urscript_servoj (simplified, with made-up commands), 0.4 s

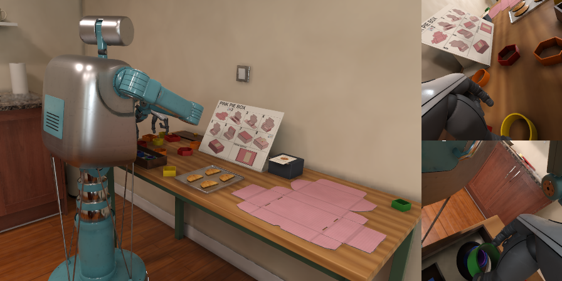R joints 71 9 -91 109 70 -58 -12, 269 114 80, 0 -1 -100, -34 94 -1, 29, tips 15 16 124, 15 76 126, 7 45 63. L joints 45 40 -42 100 68 -69 -24, 498 164 71, -1 0 -100, -47 88 1, 39, tips 15 -10 124, 15 -84 126, 6 -44 74. Torso joints 288. Base. Camera -640 -1313 562, 70 66 -28, 70 -72 4
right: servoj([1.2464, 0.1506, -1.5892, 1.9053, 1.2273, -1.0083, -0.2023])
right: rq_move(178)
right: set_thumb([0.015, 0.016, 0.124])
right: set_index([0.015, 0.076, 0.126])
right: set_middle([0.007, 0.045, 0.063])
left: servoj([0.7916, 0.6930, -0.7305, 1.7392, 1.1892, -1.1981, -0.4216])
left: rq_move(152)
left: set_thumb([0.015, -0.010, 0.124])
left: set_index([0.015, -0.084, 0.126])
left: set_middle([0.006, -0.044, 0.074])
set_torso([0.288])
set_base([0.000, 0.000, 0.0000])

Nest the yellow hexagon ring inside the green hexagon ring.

right: servoj([1.2180, 0.0914, -1.6114, 1.8475, 1.1873, -0.9888, -0.1931])
right: rq_move(217)
right: set_thumb([0.015, 0.030, 0.122])
right: set_index([0.016, 0.062, 0.124])
left: servoj([0.7958, 0.7052, -0.6732, 1.6359, 1.0682, -1.1346, -0.2387])
left: set_thumb([0.016, -0.009, 0.124])
set_base([0.000, 0.000, 0.0001])
